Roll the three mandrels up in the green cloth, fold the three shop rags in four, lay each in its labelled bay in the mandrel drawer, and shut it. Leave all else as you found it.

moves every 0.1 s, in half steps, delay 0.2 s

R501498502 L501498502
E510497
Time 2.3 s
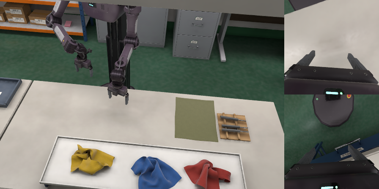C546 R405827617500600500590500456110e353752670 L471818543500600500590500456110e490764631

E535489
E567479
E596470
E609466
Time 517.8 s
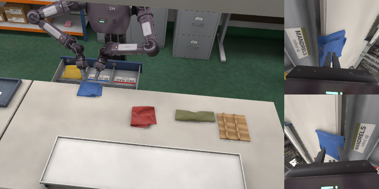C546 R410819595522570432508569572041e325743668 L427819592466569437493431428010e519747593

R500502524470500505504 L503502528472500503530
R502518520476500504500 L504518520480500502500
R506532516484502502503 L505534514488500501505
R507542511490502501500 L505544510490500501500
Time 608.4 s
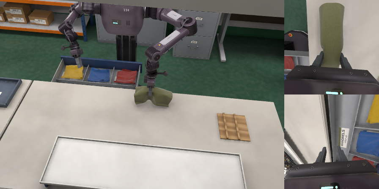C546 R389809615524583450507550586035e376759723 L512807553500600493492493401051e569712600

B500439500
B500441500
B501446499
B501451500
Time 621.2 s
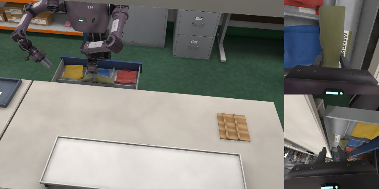C546 R346812617570566473508531595035e303752709 L421846624507598480490481402050e464743594

L499500488498500500500
L500502480498500502500
L500502476498500502500
L499502472496500502500
L499502474
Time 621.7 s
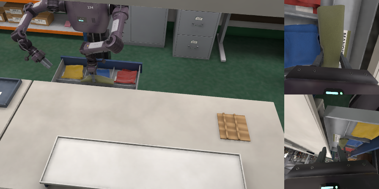C546 R346812617570566473508531595035e303752709 L421847620506598479491480402051e466743593

L501502474
L501504474498500500500
L502504476496500502500
L500504478
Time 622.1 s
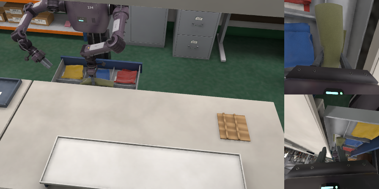C546 R346812617570566473508531595035e303752709 L421849614506597478491479403051e469742593

L500506478498502504500e506492497
L500506480e508492497
L500506484500500504500e510496499
L501508488500500504500
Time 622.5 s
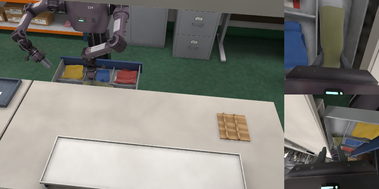C546 R346812617570566473508531595035e303753709 L420851608503597477490477403051e471741592

L501510490500502504500
L501510494e517512504
L502510500502500502500e521520508
L502510504502500504500e519518506
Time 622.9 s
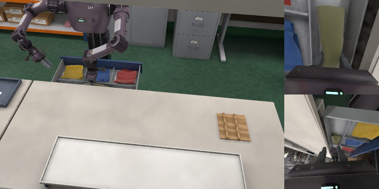C546 R346812617570566473508531595035e303753709 L420855605501597478490478403051e473742592

L500512504502500504500e511510505
L501510506502500504500
L500506504502502502500
L502506502
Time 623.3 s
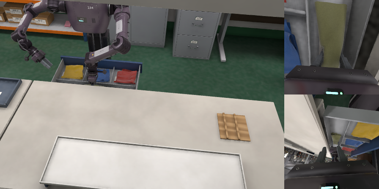C546 R346812617570566473508531595035e303752709 L420858606499598480491480403051e476745594

hold
L502498504500500502500
hold
hold
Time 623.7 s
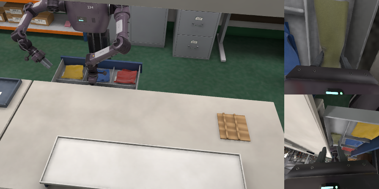C546 R346812617570566473508531595035e303752709 L420859606498598481490481402050e477745594

hold
L502498502500500500504
L500498502500500500490
L500498502500500500490
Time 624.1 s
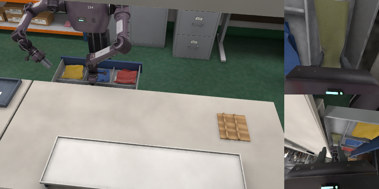C546 R346812617570566473508531595035e303752709 L420859606498598481490481402050e477745594

L502500502500500500514
L502500502500500500506
hold
hold
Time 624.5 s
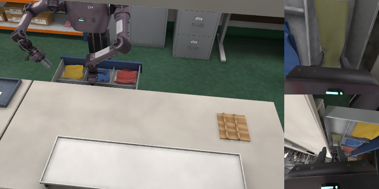C546 R346812617570566473508531595035e303752709 L420860606498598481490481402050e477745594

hold
hold
L502500500498498500497
hold
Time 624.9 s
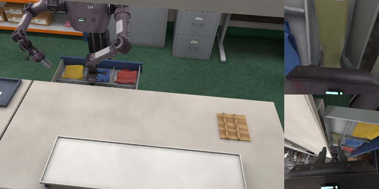C546 R346812617570566473508531595035e303752709 L420860606498598481490481402054e477745594

L500500500500500500508
hold
hold
hold
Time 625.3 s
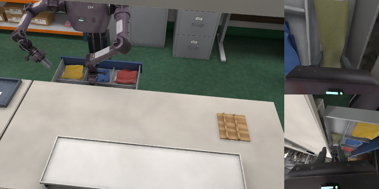C546 R346812617570566473508531595035e303752709 L420860606499598481490481402054e476746594

L502500504
hold
L502500504500500500505
hold
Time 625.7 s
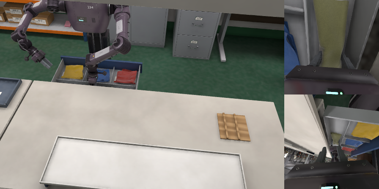C546 R346812617570566473508531595035e303752709 L420859606499598481490481402062e476745594

hold
hold
hold
hold
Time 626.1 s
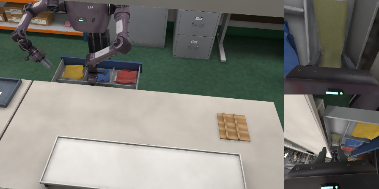C546 R346812617570566473508531595035e303752709 L420859606499598481490481402066e477745594

L503496506
L503490506
L500480504
L502476504
L502474504
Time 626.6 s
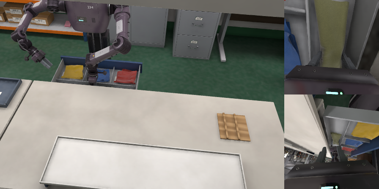C546 R346812617570566473508531595035e303752709 L420858607499598481490481402067e477745594

R502498502 L503474506
L503474506
L503474506
L501474506e499484494
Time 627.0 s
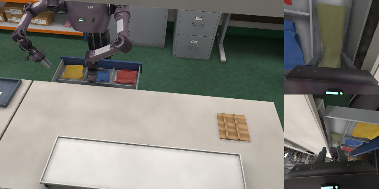C546 R346812617570566473508531595035e303752709 L420852608499598481490481402067e478742593

L503474506e499482494
L503466510498500500500e501482494
L503456512e501480494
L501450514496500500500e497480494
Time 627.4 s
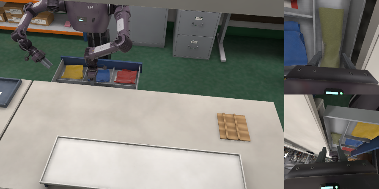C546 R346812617570566473508531595035e303752709 L421846608499598481490481402067e479739592

L501450514496500500500e495480494
L501460510e493482495
L503472506498500500500
L502484504
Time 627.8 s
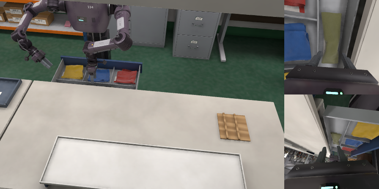C546 R346812618570566473508531595035e303752709 L420835611498598478491478403067e478734591

hold
hold
hold
L510488499498500502506
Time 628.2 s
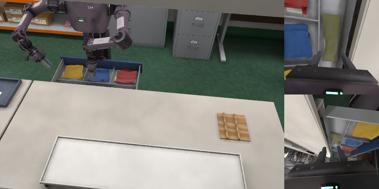C546 R346812617570566473508531595035e303753709 L421833612498597478491478403067e478733590

L521476494499502506505
L535462488497502510500
L545454485497502512507
L549452483495502513500
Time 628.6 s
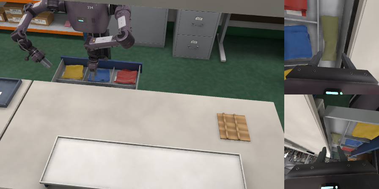C546 R346812617570566473508531595035e303753709 L425828610494597476491476403067e487729591

L553454483495500513503
L561462484497502512500
L571470483497502510503e633468583
L581478484495502509500e632476609
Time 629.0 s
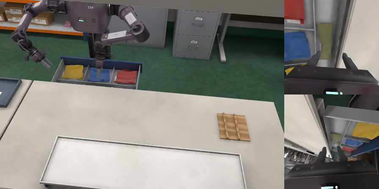C546 R346812617570566473508531595035e303753709 L436819606484595474492472404075e512721600

L585484483495504509500
L585486481497504510500
L586486477495502511500
L586488477495502509500
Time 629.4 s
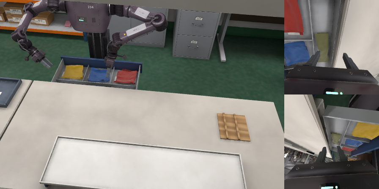C546 R346812618570566473508531595035e303752709 L457814601476593471492469405077e540718629

L590488479495504507505
L592490479495504507500e515508631
L592492479495502509500
L594490478497502508500
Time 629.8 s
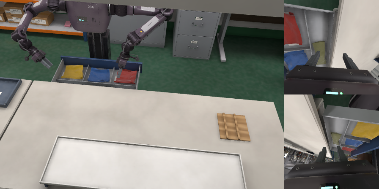C546 R346812618570566473508531595035e303752709 L474812596470590469492465407077e548721663

L592488479497504508500
L591490481495504509500
L587490481495502509500
L571490483497502506500
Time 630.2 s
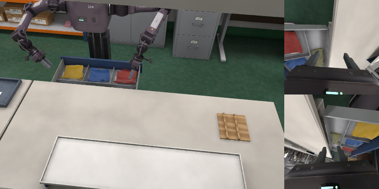C546 R346812617570566473508531595035e303752709 L494810591463587467492461408082e546721679

L551492487498502504503
L527496493498500502500
L508498499
L500498502
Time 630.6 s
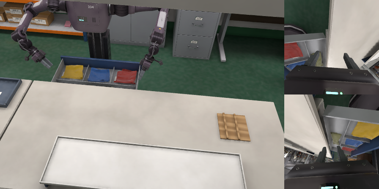C546 R346812617570566473508531595035e303752709 L506808588459585465492459409082e546720681

L498498502500500500503
L500500502500500500495e500508500
L500500502
hold
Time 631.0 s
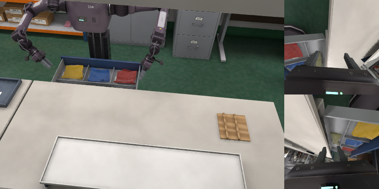C546 R346812617570566473508531595035e303752709 L506808588459585466492459409085e546721681

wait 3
L498498502
hold
L498500502
hold
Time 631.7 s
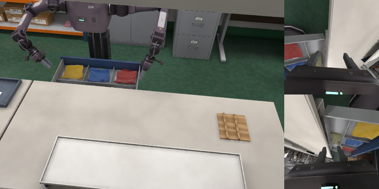C546 R346812617570566473508531595035e303752709 L506808588459585465492459409080e546721681

hold
hold
B497500500
B488501500
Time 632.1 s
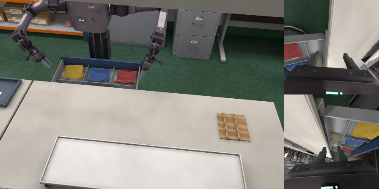C546 R346812617570566473508531595035e303752709 L506808588459585465493459409080e546721681

B474501500
B460501500
L501494512 B449501501
B443501501
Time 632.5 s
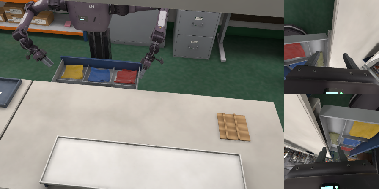C546 R348813627570566473508531595035e304752720 L507809598459585466492460409080e547721692

B441501500
B444501500
B450501500
B459501501
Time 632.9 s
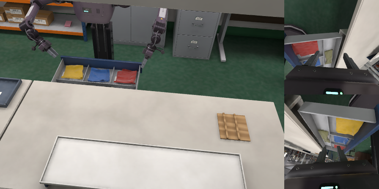C546 R351812654570566473508531595035e307752744 L510808625459584465493459409080e550721717

B471501501
B485500500
hold
hold
